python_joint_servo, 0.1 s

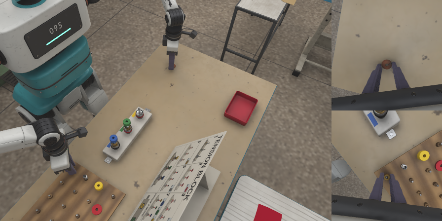R joints 104 59 -123 127 -96 69 14, 349 -246 24, 0 0 -100, 80 -60 0, 18. L joints 102 86 -122 121 81 -73 67, 334 397 4, 0 0 -100, 52 -86 0, 32. Torso joints 381. Base. Camera 801 -361 915, -30 48 -83, 82 58 3
right.servo_j([1.823, 1.023, -2.139, 2.213, -1.675, 1.209, 0.239])
right.gripper.move(0.018)
left.servo_j([1.783, 1.499, -2.125, 2.105, 1.407, -1.266, 1.169])
left.gripper.move(0.032)
torso.move(0.381)
base.move(0.000, 0.000, 0.000)

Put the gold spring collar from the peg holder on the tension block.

right.servo_j([1.823, 1.023, -2.139, 2.214, -1.675, 1.210, 0.240])
right.gripper.move(0.014)
left.servo_j([1.780, 1.583, -2.111, 2.106, 1.395, -1.287, 1.091])
